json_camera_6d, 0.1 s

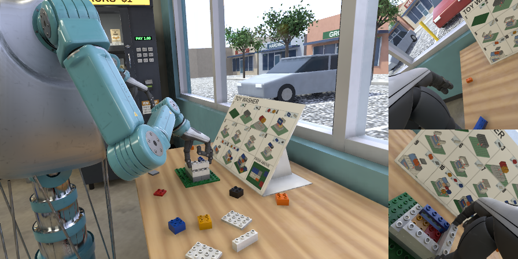R 20 114 844, 8 97 23, 95 -14 28, 39, tips 15 10 124, 16 82 125, 6 45 63. L -225 -89 1032, 7 97 24, -74 21 -65, 96, tips 15 12 123, 21 -106 124, 4 -106 125. Base. Camera 385, -7 -97 -24
{"right": {"position": [0.020, 0.114, 0.844], "rotation": [-0.308, -0.198, 0.930, 0.948, -0.141, 0.284], "gripper": 0.039, "thumb": [0.015, 0.010, 0.124], "index": [0.016, 0.082, 0.125], "middle": [0.006, 0.045, 0.063]}, "left": {"position": [-0.225, -0.089, 1.032], "rotation": [0.674, 0.130, -0.727, -0.735, 0.208, -0.645], "gripper": 0.096, "thumb": [0.015, 0.012, 0.123], "index": [0.021, -0.106, 0.124], "middle": [0.004, -0.106, 0.125]}, "base": [0.000, 0.000, 0.000]}

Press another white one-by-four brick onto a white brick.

{"right": {"position": [0.020, 0.118, 0.845], "rotation": [-0.307, -0.199, 0.931, 0.948, -0.143, 0.283], "gripper": 0.023, "thumb": [0.017, 0.039, 0.119], "index": [0.018, 0.053, 0.119], "middle": [0.006, 0.045, 0.063]}, "left": {"position": [-0.225, -0.089, 1.031], "rotation": [0.674, 0.130, -0.727, -0.735, 0.208, -0.645], "gripper": 0.096, "thumb": [0.015, 0.012, 0.123], "index": [0.021, -0.106, 0.124], "middle": [0.004, -0.106, 0.125]}, "base": [0.000, 0.000, 0.000]}
